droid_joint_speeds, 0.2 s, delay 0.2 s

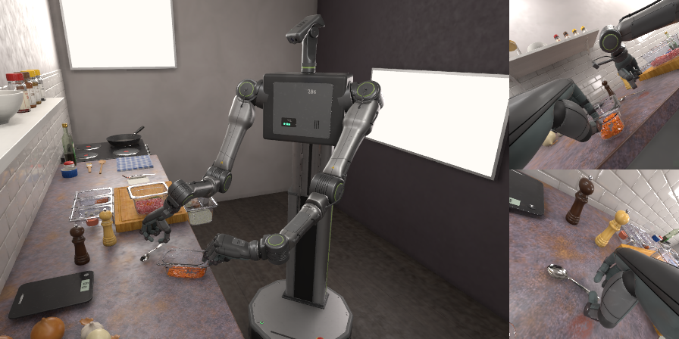R joints 25 11 83 -26 -103 80, 640 -420 25, 0 0 -100, 10 -99 0, 10, tips 21 36 128, 21 76 129, 8 52 88, -12 47 78, -25 46 71. L joints 42 -7 36 88 -56 -99, 718 -143 63, 17 -69 -71, -24 67 -71, 0, tips 18 -45 147, 19 -65 149, 7 -53 74, -12 -51 67, -26 -50 60. Torso joints 942. Camera 1582 399 722, -87 -37 -32, -39 92 0

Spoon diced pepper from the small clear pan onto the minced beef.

[-0.03, -0.01, -0.03, 0.00, 0.05, 0.02, 0.91, 0.000, 0.000, 0.000, 0.000, 0.000, 0.000, 0.000, 0.000, 0.000, 0.000, 0.000, 0.000, 0.000, 0.000, 0.000, 0.00, 0.00, 0.00, 0.00, 0.00, 0.00, 1.00, 0.000, 0.000, 0.000, 0.000, 0.000, 0.000, 0.000, 0.000, 0.000, 0.000, 0.000, 0.000, 0.000, 0.000, 0.000, 0.000]
